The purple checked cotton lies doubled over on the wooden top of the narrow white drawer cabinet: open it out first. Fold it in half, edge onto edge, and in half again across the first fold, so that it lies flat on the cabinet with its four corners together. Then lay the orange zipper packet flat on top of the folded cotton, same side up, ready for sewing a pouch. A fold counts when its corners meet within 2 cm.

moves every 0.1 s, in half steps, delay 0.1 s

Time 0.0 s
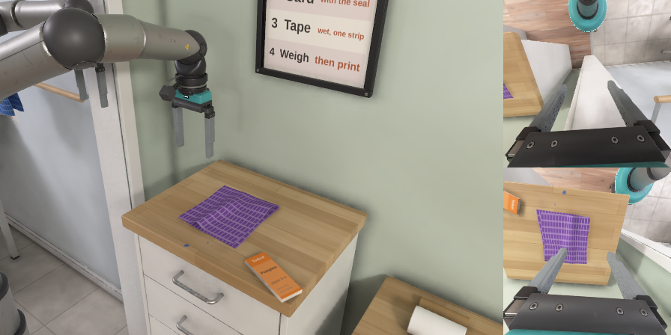C529 R472608468500600499419501558080e436535413 L396602524499600500419500558080e332550541

hold
R502500498
R508498494500498498500
R516494485501496496500
R527488473503496497500
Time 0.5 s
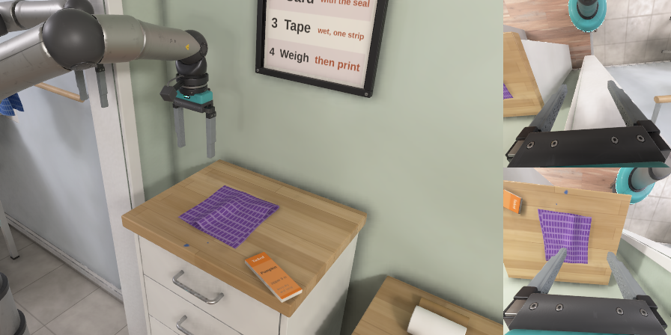C529 R473608467501600500418501557080e436535413 L396602524499600500419500558080e332550541

R535486463503494495500
R543486454502490492500
R548486443502488490500e494512462
R550490433502488490500e493518457
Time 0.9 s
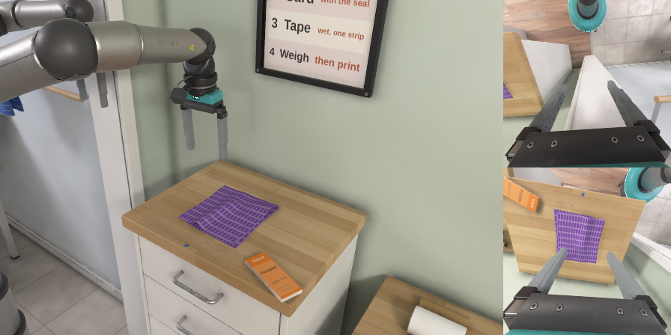C529 R481605458506600502415504553080e435537407 L396602524499600500419500558080e332550541

R551494427502486490500e492528453
R548504423500482492500e494536456
R542512421499478494500e495544458
R535524424499476496500e494550462
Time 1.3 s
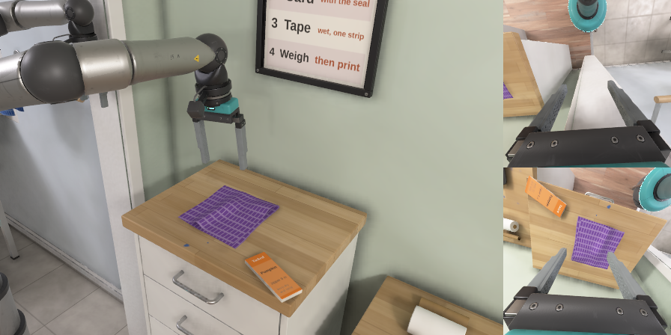C529 R492604442512599505410509542080e433543397 L396602524499600500419500558080e332550541

R530536429498474498500e498556471
R524546440498470500500e500560480
R516556456498464502500e501564488
R510562474496460501500e506568499
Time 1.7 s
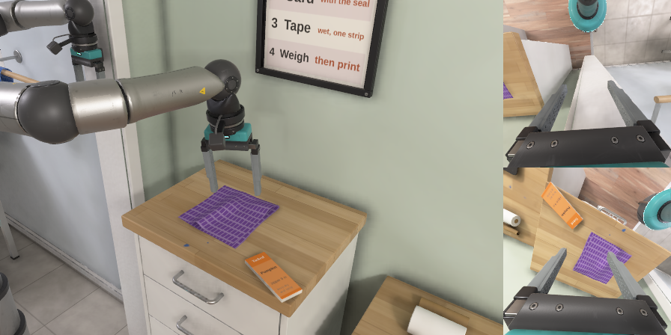C529 R498613428511599507403509522080e433555390 L396602524499600500419500558080e332550541

R505564489495458503500e508568510
R501564506497456505500e509562523
R500560527497452503500
R498554538495450503500
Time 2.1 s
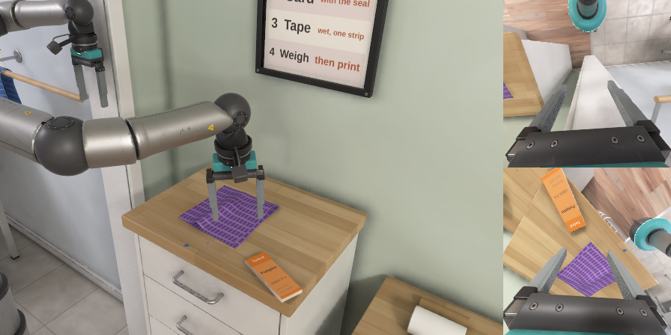C529 R499627426505600508401506489080e434570392 L396602524499600500419500558080e332550541

R495544548495448503500
R498532557495448503500
R499524559496450501500e514518554
R499514561496454499500e511510550
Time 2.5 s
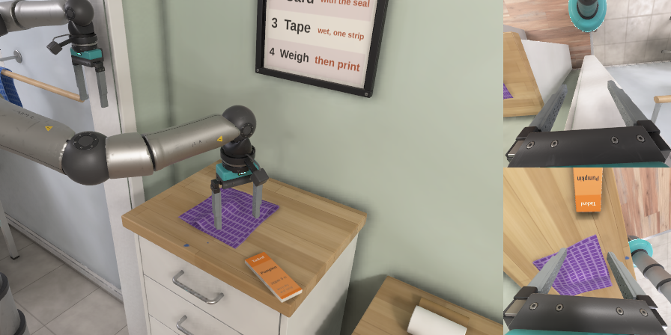C529 R498636438499600506413502452080e437581403 L396602524499600500419500558080e332550541

R499506557496458499500
R498500553496460499500
R500496547497466497500
R501494541497472497500
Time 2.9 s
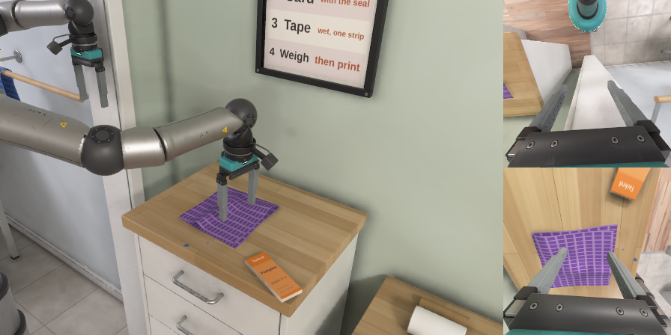C529 R498637450499600502432501427080e440583414 L396602524499600500419500558080e332550541

R501492533497478497500
R501494523498484498500
R501496513498490500500
hold
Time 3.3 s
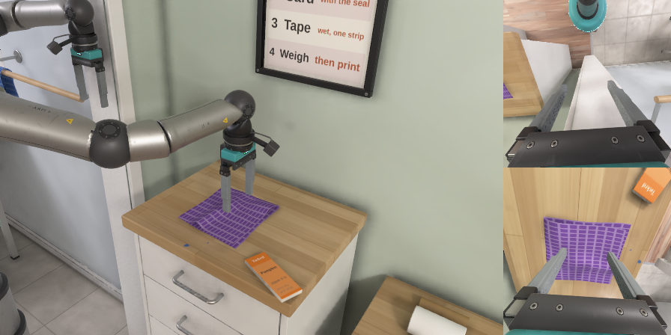C529 R498636456500600500444500417080e440582421 L396602524499600500419500558080e332550541

hold
hold
hold
hold
R498522500500500500486
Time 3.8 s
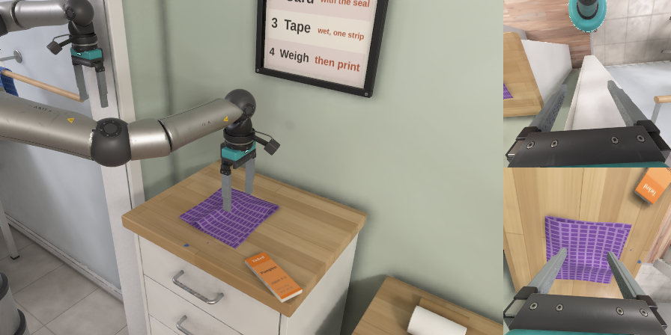C529 R498635456500600500445500417080e441582422 L396602524499600500419500558080e332550541

R498542500
R500548500502502498500
R500544500
R500526500
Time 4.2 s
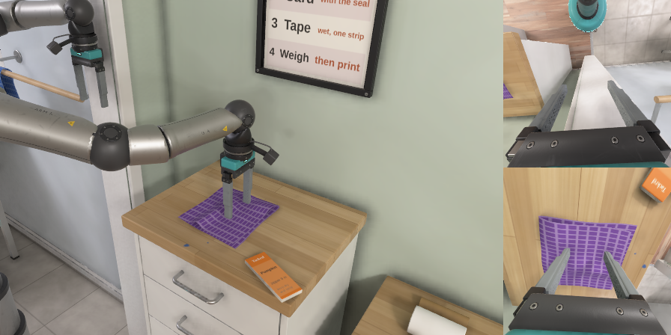C529 R498642456500600500444500417066e440585422 L396602524499600500419500558080e332550541

hold
hold
R500500500
R500502500
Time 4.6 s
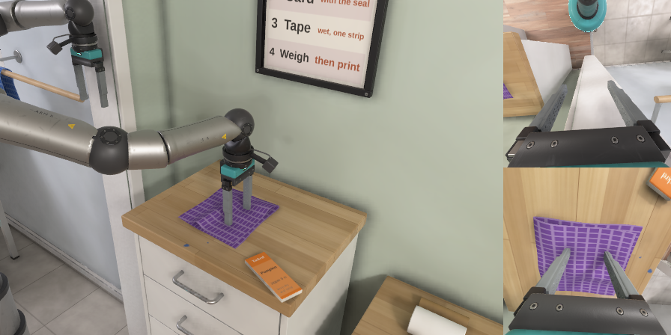C529 R498646456500600501444501417066e439586422 L396602524499600500419500558080e332550541

hold
R500504500
R500504500
R500504500
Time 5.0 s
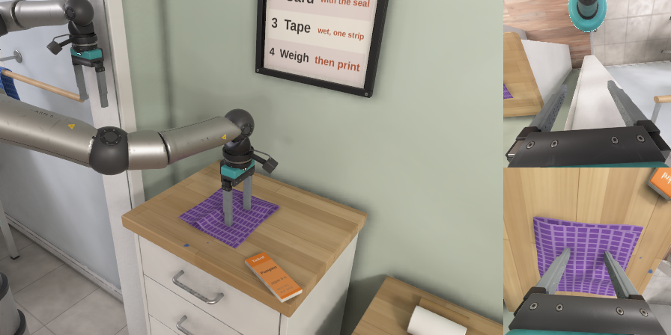C529 R498646456501600501444501417066e439586422 L396602524499600500419500558080e332550541

R500504500
R500504500
hold
hold
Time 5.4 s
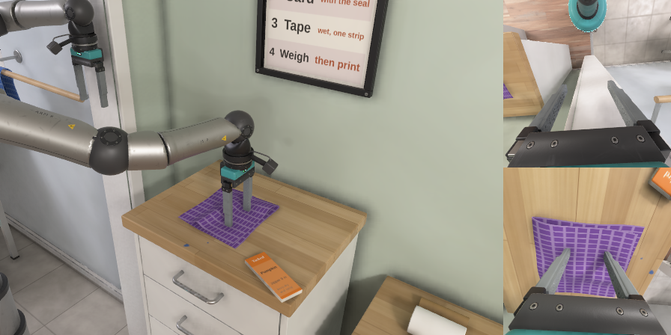C529 R498647456501600501444501417066e439587422 L396602524499600500419500558080e332550541

R496504499
R480504496
R461502491
R447502488
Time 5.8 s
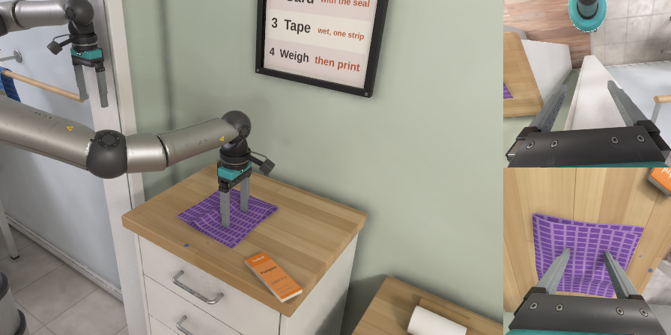C529 R495647456501600500444501417065e439587420 L396602524499600500419500558080e332550541

R441502489
R437502490502500502500
R437502490
R437502490
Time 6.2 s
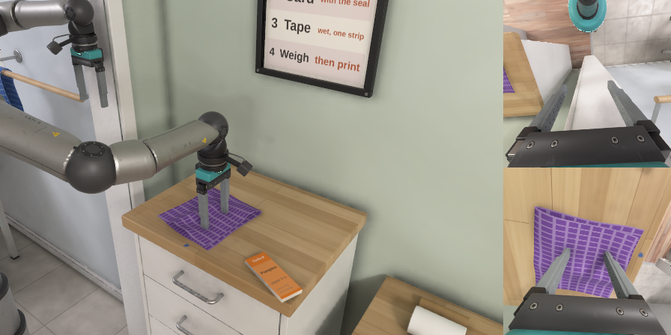C529 R483647453501600500444500417065e436587406 L396602524499600500419500558080e332550541

R437502488500500502500
R437502488
R439502490
R444502492502500502500
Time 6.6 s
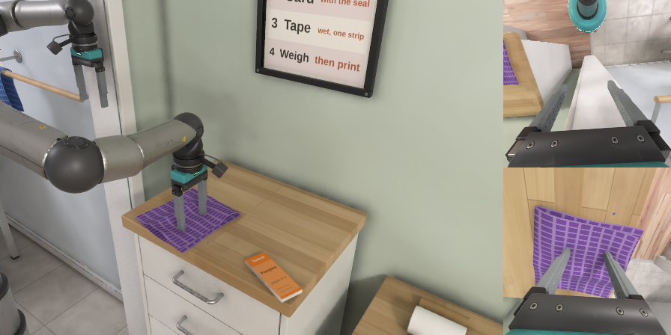C529 R470647451501600499444500417065e434580395 L396602524499600500419500558080e332550541

R455502492
R474502496
hold
hold
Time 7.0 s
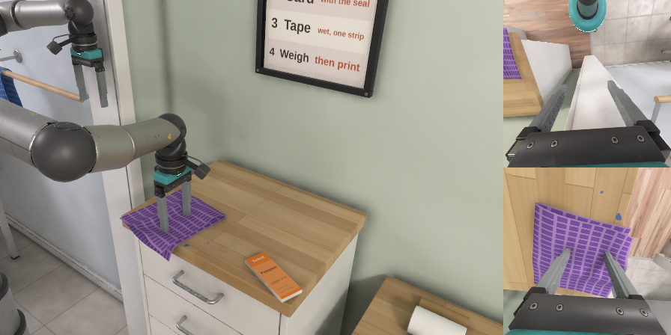C529 R462647450500600500444500417066e433572391 L396602524499600500419500558080e332550541

hold
hold
hold
hold
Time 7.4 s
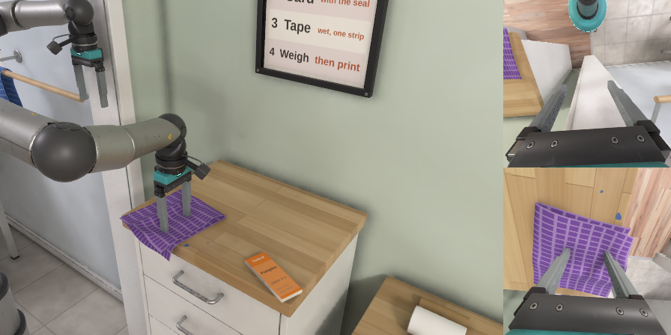C529 R462647450500600500444500417066e433572391 L396602524499600500419500558080e332550541

hold
hold
hold
R500504500500500502500
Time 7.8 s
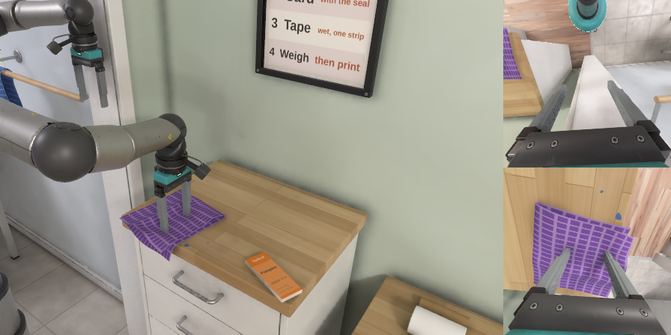C529 R462647450500600500444500417066e433572391 L396602524499600500419500558080e332550541

R500506500
hold
R498506500500496500500
R498506500500492500500
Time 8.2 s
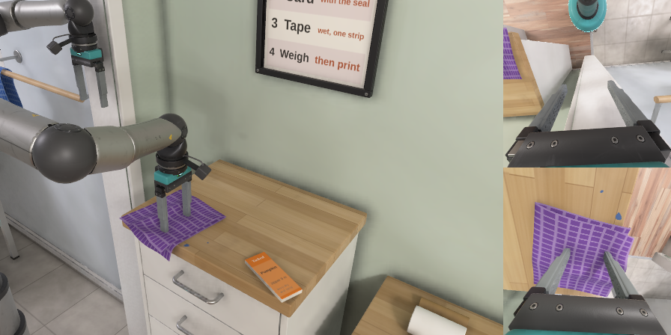C529 R462647450499600500445499417066e433573391 L396602524499600500419500558080e332550541

R496506499500488500500
R496506499500486500500
R496506499500486502500
R496508499500490502500
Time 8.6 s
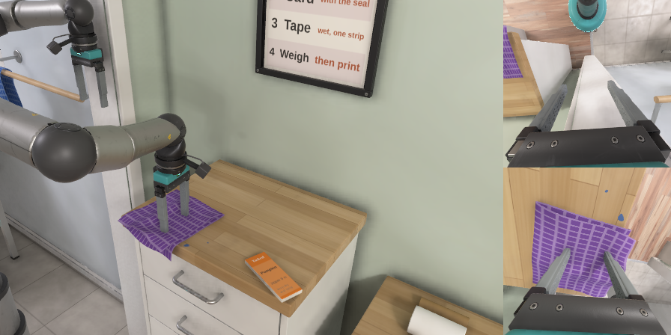C529 R461647450499600499452499412065e433572391 L396602524499600500419500558080e332550541

R498508500500492500500
R498508500
hold
hold
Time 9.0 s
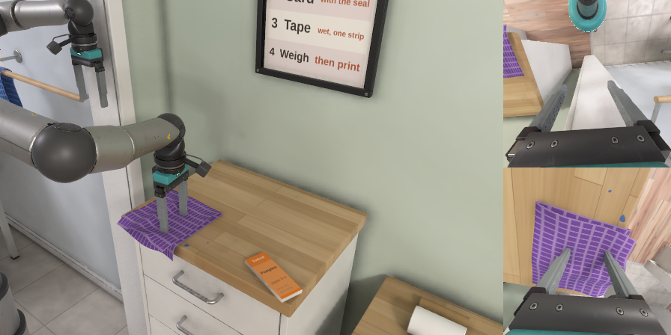C529 R461647450499600499456499410065e433572391 L396602524499600500419500558080e332550541

R498486500500498500490
R498464498
R492450492509502496500
R479450485516506491500e476362470
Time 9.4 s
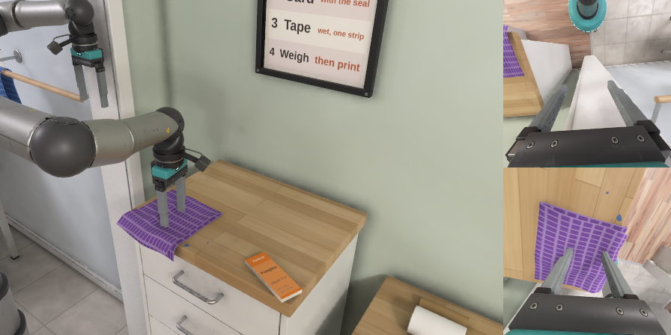C529 R460642450500600500456500410055e433570390 L396602524499600500419500558080e332550541

R466460476523510487500e456354470
R458474466531514482500
R452484458535514479500
R458494468535512481500
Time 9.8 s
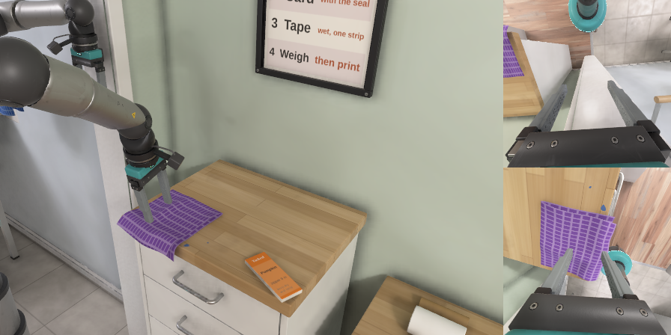C529 R453635443513598518450522416055e425540384 L396602524499600500419500558080e332550541

R470504479533508483500e447488453
R479510483530506484500e447530433
R479512483531504482500
R483518486529502480500
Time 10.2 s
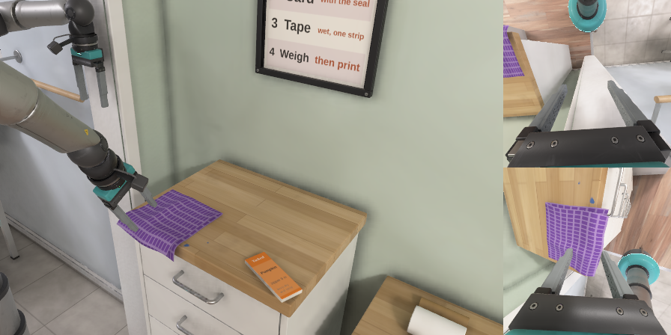C529 R447636438528587540450549428055e411534374 L396602524499600500419500558080e332550541

R492524492529500480500
R495526493529500480500e430588445
R496528491529500480500
R494530490529500480500
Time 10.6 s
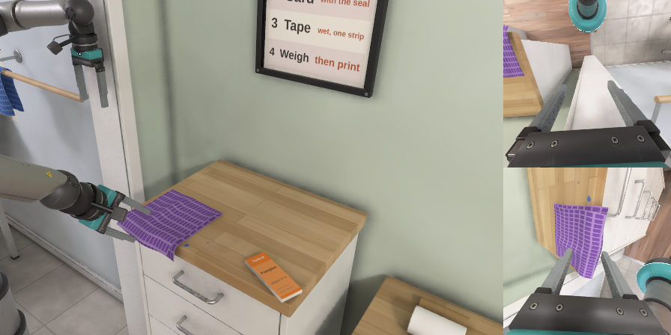C529 R445641436541571558459571442055e396552359 L396602524499600500419500558080e332550541

R494530492529500480500
R495520497520500486500
hold
hold
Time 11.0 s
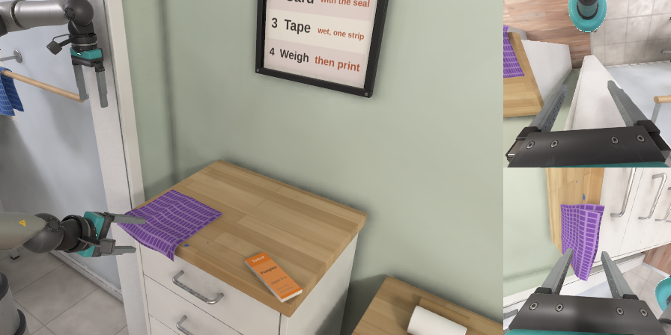C529 R443646435549554569468584456055e379572354 L396602524499600500419500558080e332550541

R500500500
hold
R504500511
R509502523
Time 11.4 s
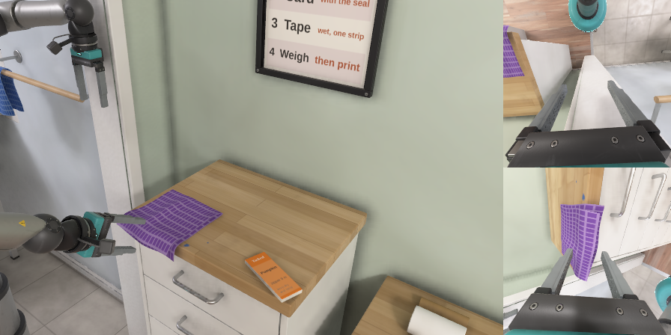C529 R443646435548555568468584456055e378572354 L396602524499600500419500558080e332550541

R515504526
R515504524
R513502517
R510496512
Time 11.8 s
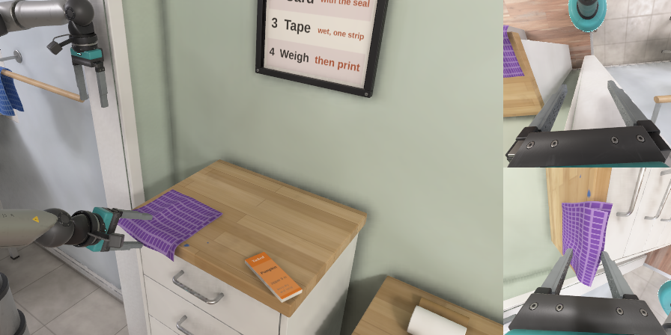C529 R446647441548555568468584456055e383576355 L396602524499600500419500558080e332550541

R508490510
R506482512
R504480509
R505480507
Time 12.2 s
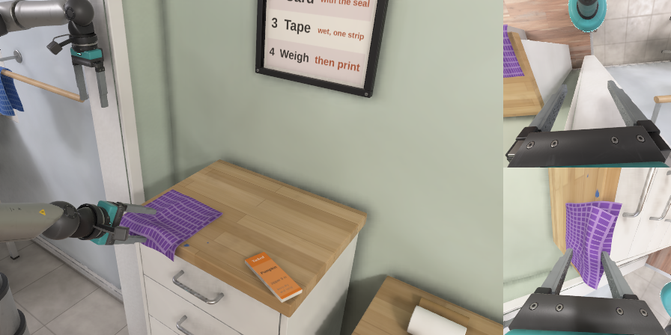C529 R448644443548555568468584455055e386575356 L396602524499600500419500558080e332550541

R505484507
R503486505
R502492502
hold
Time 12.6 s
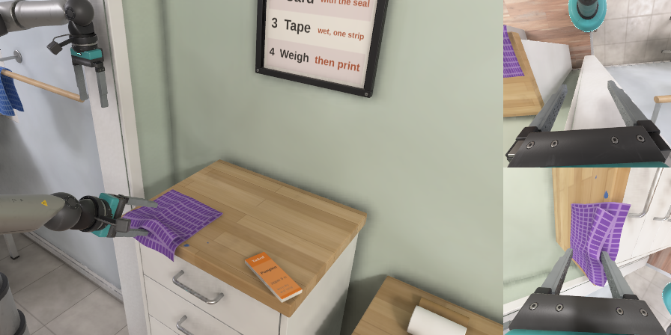C529 R449641444548555568468584456055e387573356 L396602524499600500419500558080e332550541

hold
hold
hold
R498490500505496495500
R497478497512494490500
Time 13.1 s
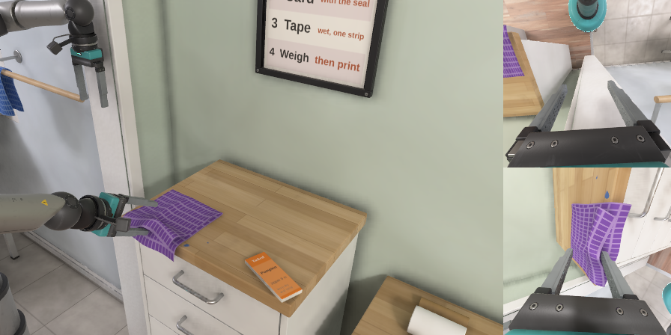C529 R449641444548555568468584456055e387572356 L396602524499600500419500558080e332550541

R496472499514494491500
R498472502512498492500
R501478506510500494500
R502484511
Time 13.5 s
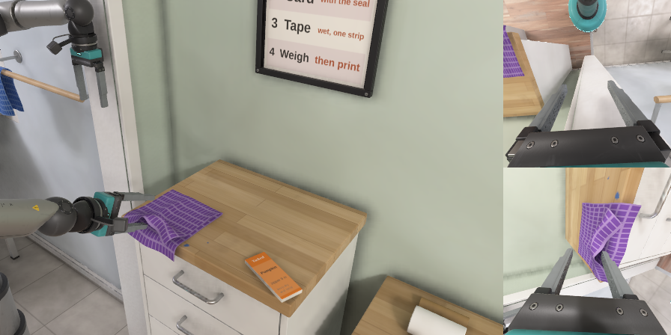C529 R448636444549545574475589462055e382574355 L396602524499600500419500558080e332550541

R504490511502500498500
R504494511
R503498507
hold
